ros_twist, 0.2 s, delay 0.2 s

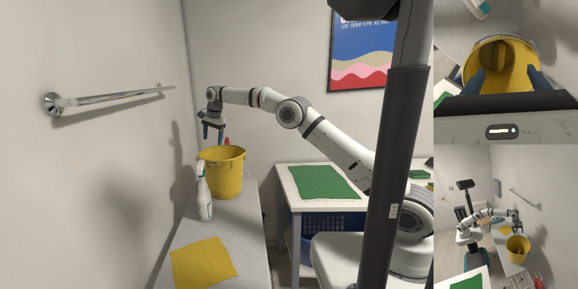R 509 580 1210, 13 17 -98, 49 84 21, 80. Camera -470 416 1492, 94 14 -30, 12 -99 -9

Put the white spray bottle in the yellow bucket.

twist: {linear: {x: -0.225, y: 0.057, z: -0.033}, angular: {x: -0.31, y: 0.12, z: 0.70}}
gripper: {position: 0.080}
